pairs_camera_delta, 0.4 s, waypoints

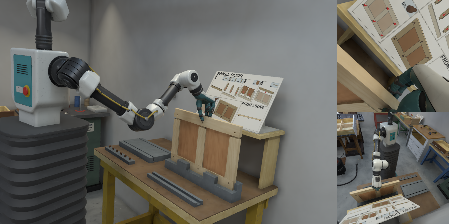R 186 32 1396, 7 100 -1, 78 -5 63, 14, tips 16 26 125, 24 55 126, 7 55 126, -10 43 56, -22 42 51. Base. Camera 607, 8 -98 -19

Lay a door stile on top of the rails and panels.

position x=-1 y=+9 z=+1 grip=-13 thumb thumb_x=+1 thumb_y=+19 thumb_z=-5 index index_x=-2 index_y=-10 index_z=-4 middle middle_x=-2 middle_y=-9 middle_z=-4 ring ring_x=+0 ring_y=-1 ring_z=+0 little little_x=+0 little_y=+0 little_z=+0 | base forward=+0 left=+0 turn_left=+0.0
